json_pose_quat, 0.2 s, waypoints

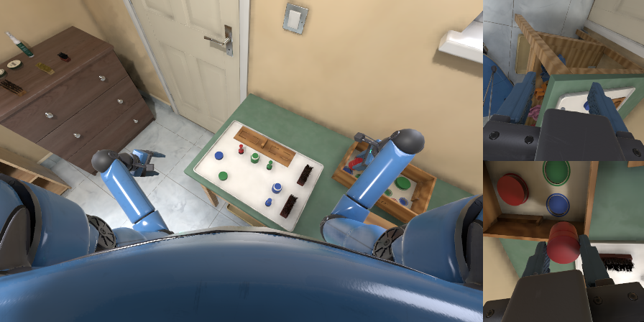R 442 -458 154, 20 -1 -98, -88 44 -19, 42. L 436 374 97, 39 -29 -87, 81 -34 48, 72. Base. Camera 94 2 817, 46 1 -89, 3 -100 0
{"right": {"position": [0.442, -0.458, 0.154], "rotation": [0.083, -0.528, 0.843, -0.059], "gripper": 0.042}, "left": {"position": [0.436, 0.374, 0.097], "rotation": [0.236, 0.814, 0.524, 0.090], "gripper": 0.072}, "base": [0.000, 0.000, 0.000]}

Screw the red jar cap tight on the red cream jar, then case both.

{"right": {"position": [0.420, -0.514, 0.156], "rotation": [0.047, -0.527, 0.846, -0.069], "gripper": 0.032}, "left": {"position": [0.436, 0.373, 0.097], "rotation": [0.238, 0.813, 0.523, 0.090], "gripper": 0.066}}
